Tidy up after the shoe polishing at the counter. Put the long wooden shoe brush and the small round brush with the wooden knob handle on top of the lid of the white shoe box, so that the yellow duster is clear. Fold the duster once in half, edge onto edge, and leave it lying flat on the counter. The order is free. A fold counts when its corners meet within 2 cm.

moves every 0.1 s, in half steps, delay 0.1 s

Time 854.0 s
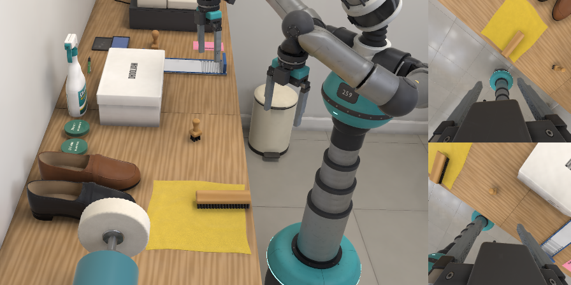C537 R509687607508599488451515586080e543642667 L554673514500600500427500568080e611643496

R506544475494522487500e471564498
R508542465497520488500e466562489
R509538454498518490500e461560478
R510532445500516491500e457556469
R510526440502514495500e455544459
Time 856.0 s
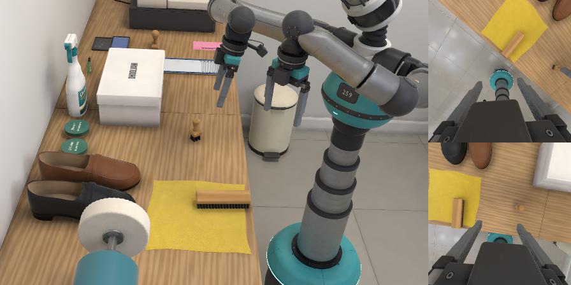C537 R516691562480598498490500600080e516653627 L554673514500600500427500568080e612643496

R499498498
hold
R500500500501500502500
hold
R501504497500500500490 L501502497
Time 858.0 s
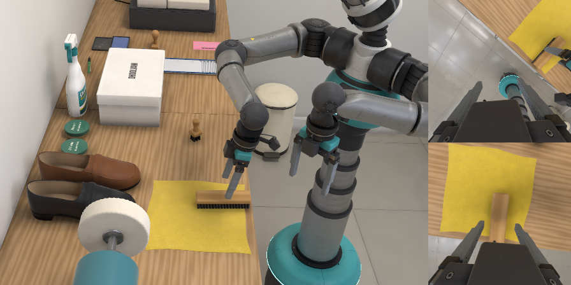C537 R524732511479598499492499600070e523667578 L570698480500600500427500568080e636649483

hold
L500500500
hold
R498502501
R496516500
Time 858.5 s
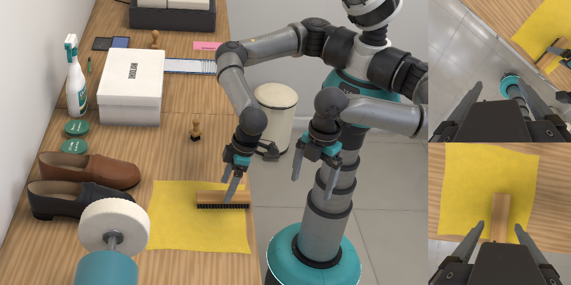C537 R524734511479598498493500600070e523668578 L571699479500600500427500568080e637650483

R491530500
R489532501 L500500500
R492528502
R495524503
R497520499
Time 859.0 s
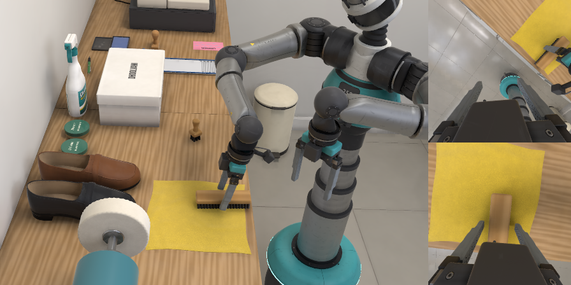C537 R522741511479598499493500600070e523671578 L571699479500600500427500568080e637650483

R499512498
hold
hold
R500500500500500500460
hold
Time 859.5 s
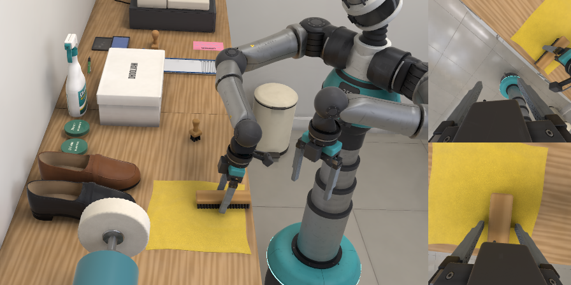C537 R521743511479598498493500600068e523673578 L571699479500600500427500568080e637650483

hold
hold
hold
hold
R500486500
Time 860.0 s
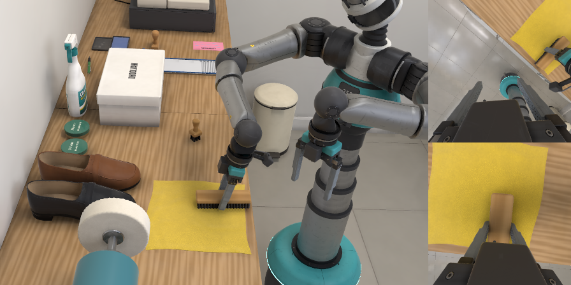C537 R521744511479598498493500600044e523673578 L571699479500600500427500568080e637650483

R498464501
R492442506
R483428521
R471426538e479458541 Le498500501
R460430552e476460557
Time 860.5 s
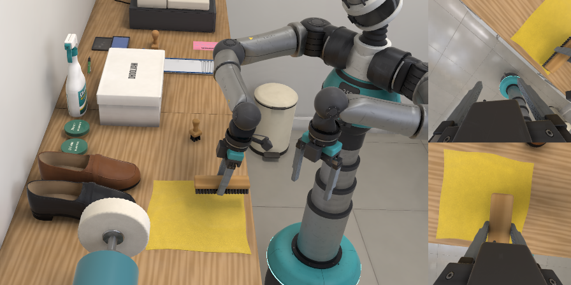C537 R519730514479598498493501600044e521668581 L571699479500600500427500568080e637650483

R460442552e481468553
R468454541
R481470526502500499500
hold
R498498501
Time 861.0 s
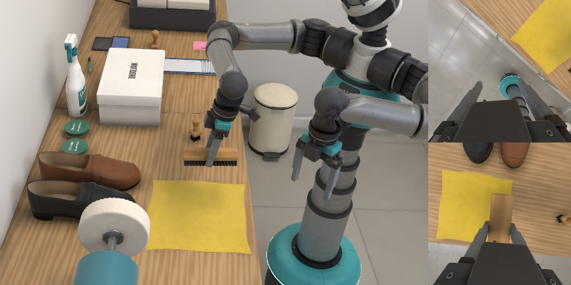C537 R510717525479598498493500600044e517660593 L571698479500600500427500568080e637650483

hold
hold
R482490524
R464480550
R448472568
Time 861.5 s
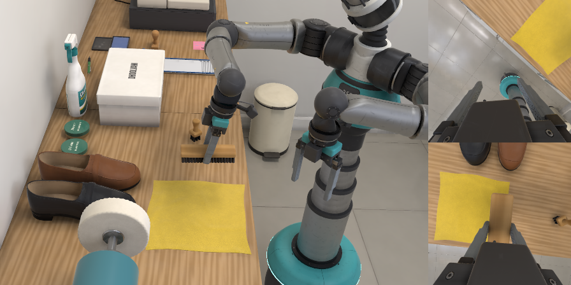C537 R508716528479598499493500600044e516659595 L571699478500600500427500568080e637650483

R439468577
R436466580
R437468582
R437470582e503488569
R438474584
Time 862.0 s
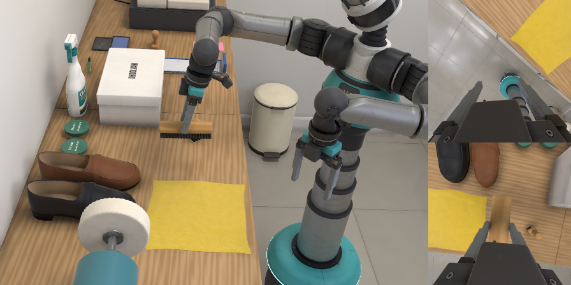C537 R489707552479598498493500600030e514657619 L571699479500600500427500568080e637650483

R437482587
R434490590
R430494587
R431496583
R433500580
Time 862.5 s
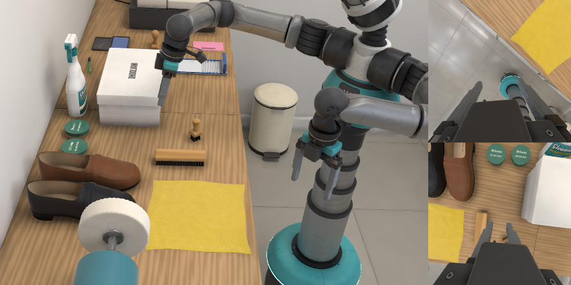C537 R472704574480598498493500600030e516658632 L571699479500600500427500568080e637650483

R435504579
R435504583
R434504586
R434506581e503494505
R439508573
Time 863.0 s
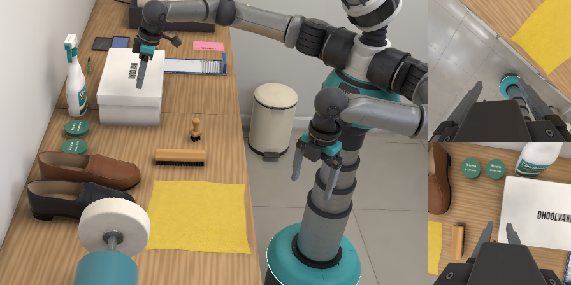C537 R454705597480598498493500600030e518660638 L571698479500600500427500568080e637650483

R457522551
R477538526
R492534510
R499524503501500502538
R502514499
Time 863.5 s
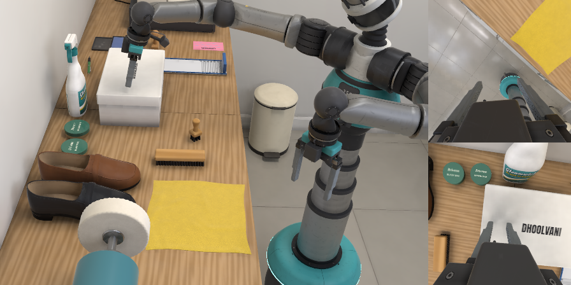C537 R446712606479598499493500600030e518661638 L571699479500600500427500568080e637650483

hold
hold
hold
hold
hold
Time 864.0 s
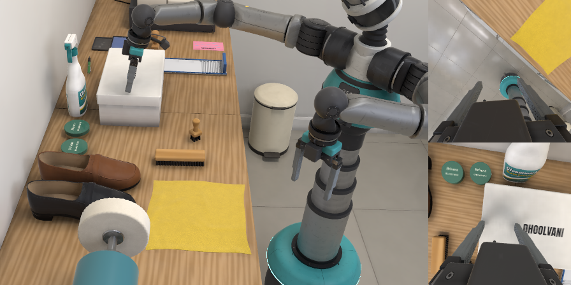C537 R446713606479598499493500600068e518662639 L571699479500600500427500568080e637650483

hold
R503472501
R511446499
R525440482500500500505
R540450462
R554478440
